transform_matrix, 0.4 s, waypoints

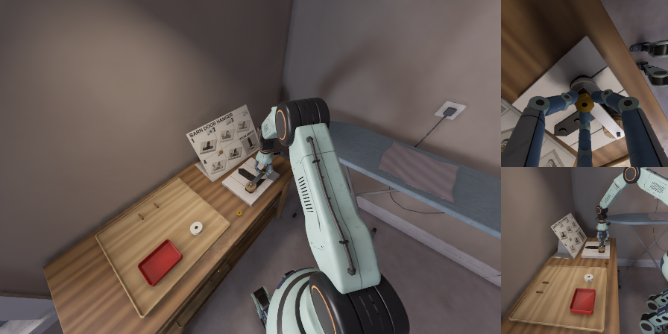R 553 -139 81, -1 -1 -100, -72 69 0, 23, tips 0 -19 146, 17 11 146, -17 10 146. Base. Camera 43 177 790, 60 -27 -75, -42 -91 0
matrix: -0.694 -0.720 -0.010 0.553 -0.720 0.694 -0.009 -0.139 0.014 0.001 -1.000 0.081; gripper: 0.023; thumb: 0.000 -0.019 0.146; index: 0.017 0.011 0.146; middle: -0.017 0.010 0.146
base: 0.000 0.000 0.000

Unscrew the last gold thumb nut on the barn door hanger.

matrix: -0.694 -0.720 -0.011 0.553 -0.720 0.694 -0.009 -0.139 0.014 0.001 -1.000 0.081; gripper: 0.033; thumb: 0.000 -0.024 0.147; index: 0.022 0.013 0.146; middle: -0.022 0.013 0.146
base: -0.001 0.000 0.000
